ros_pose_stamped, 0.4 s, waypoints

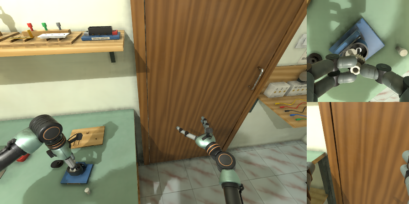R 652 -105 155, 86 50 -7, 50 -86 4, 126, tips 0 -75 146, 12 74 147, -12 74 147. L 383 411 117, 2 3 -100, -59 -81 -4, 3, tips 0 11 128, 12 -9 130, -12 -9 130. Base. Camera 138 15 699, 77 12 -63, 16 -99 0
right_pose: {position: {x: 0.6518, y: -0.1053, z: 0.1547}, orientation: {x: -0.703, y: -0.205, z: -0.661, w: 0.162}}
right_gripper: {position: 0.1261}
right_thumb: {thumb_x: 0.0000, thumb_y: -0.0749, thumb_z: 0.1456}
right_index: {index_x: 0.0115, index_y: 0.0736, index_z: 0.1467}
right_middle: {middle_x: -0.0115, middle_y: 0.0736, middle_z: 0.1467}
left_pose: {position: {x: 0.3831, y: 0.4110, z: 0.1167}, orientation: {x: -0.951, y: 0.310, z: -0.006, w: 0.019}}
left_gripper: {position: 0.0029}
left_thumb: {thumb_x: 0.0000, thumb_y: 0.0108, thumb_z: 0.1285}
left_index: {index_x: 0.0115, index_y: -0.0094, index_z: 0.1301}
left_middle: {middle_x: -0.0115, middle_y: -0.0089, middle_z: 0.1299}
base: {forward: 0.0000, left: 0.0000, turn_left: 0.000}

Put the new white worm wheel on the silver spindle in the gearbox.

right_pose: {position: {x: 0.6518, y: -0.1054, z: 0.1545}, orientation: {x: -0.703, y: -0.205, z: -0.661, w: 0.162}}
left_pose: {position: {x: 0.3832, y: 0.4100, z: 0.1078}, orientation: {x: -0.951, y: 0.310, z: -0.002, w: 0.021}}
left_gripper: {position: 0.0006}
left_thumb: {thumb_x: 0.0000, thumb_y: 0.0082, thumb_z: 0.1271}
left_index: {index_x: 0.0115, index_y: -0.0071, index_z: 0.1291}
left_middle: {middle_x: -0.0115, middle_y: -0.0068, middle_z: 0.1290}
base: {forward: 0.0000, left: 0.0001, turn_left: 0.000}
